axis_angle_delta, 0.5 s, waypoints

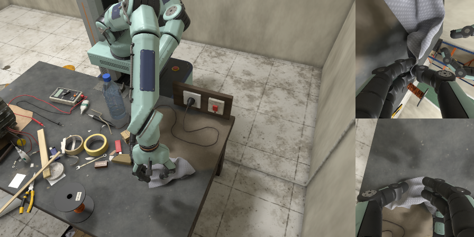R 492 -714 509, 0 -2 -100, -93 -36 1, 27, tips 0 -25 175, 15 25 177, -15 25 177. L 380 -652 475, 29 -79 -53, 57 -31 76, 0, tips 0 0 175, 15 -6 178, -15 -7 179. Camera 776 -1068 1305, -30 59 -75, 91 41 -4

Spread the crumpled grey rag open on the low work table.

right position: -2.4 1.4 -4.1; rotation: 0.10 0.03 -0.99 6.3; gripper: 3.8; thumb: 0.0 -0.6 0.2; index: 0.0 0.4 0.1; middle: 0.0 0.4 0.1
left position: -0.3 1.0 0.4; rotation: 0.47 -0.69 -0.55 0.2; thumb: 0.0 -2.5 -1.6; index: 0.0 2.3 -1.2; middle: 0.0 2.5 -1.3
